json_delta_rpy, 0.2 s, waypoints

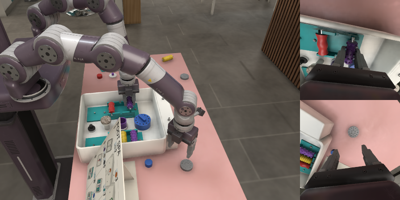R 566 -347 914, 0 0 -100, 71 -71 0, 70. L 398 -2 856, 0 0 -100, 100 2 0, 30. Base. Camera 383 -887 1637, 10 75 -66, 99 -13 0

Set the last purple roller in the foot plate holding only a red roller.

{"right": {"position": {"x": -0.1, "y": -0.1, "z": 0.0}, "rotation": {"roll": -0.1, "pitch": -0.1, "yaw": 0.0}}, "left": {"position": {"x": -0.1, "y": -0.7, "z": -1.8}, "grip": 0.27}, "base": {"forward": -0.2, "left": 0.0, "turn_left": 0.0}}
